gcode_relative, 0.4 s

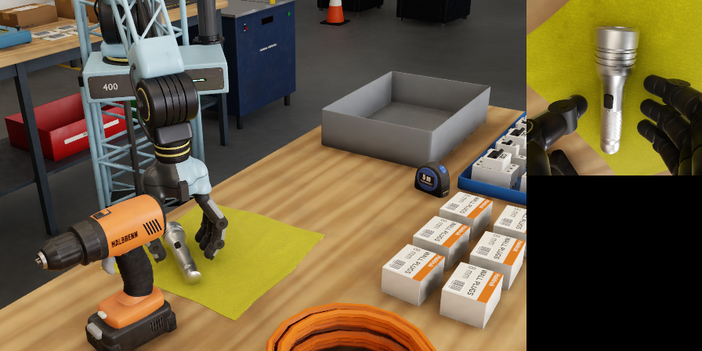R 707 91 39, 1 0 -100, -23 97 0, 62, tips 0 -44 176, 30 41 178, 0 41 178, -30 41 178. Camera 1695 116 641, -89 12 -43, 14 99 -3

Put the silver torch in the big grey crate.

G91 G1 X0.1 Y0.0 Z-6.2 A0.0 B0.0 C0.0 S46.7
M100 (thumb) 0.0 4.4 0.1
M100 (index) 0.0 -4.9 0.1
M100 (middle) 0.0 -4.9 0.1
M100 (ring) 0.0 -4.9 0.1
